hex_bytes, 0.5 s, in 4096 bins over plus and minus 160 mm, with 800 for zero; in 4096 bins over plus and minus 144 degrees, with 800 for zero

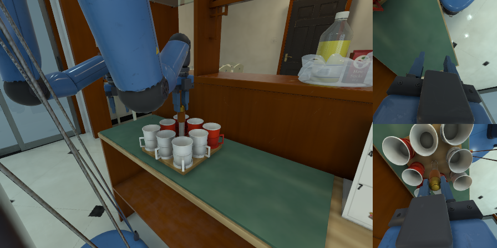R -24 192 635, 0 100 0, -77 0 -64, 29. L -316 236 761, 1 100 0, -98 1 -21, 50. Base. Camera 393, -1 38 92, 100 2 0

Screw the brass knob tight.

8018008027FF7FD9EA868800800800800800800778800800800
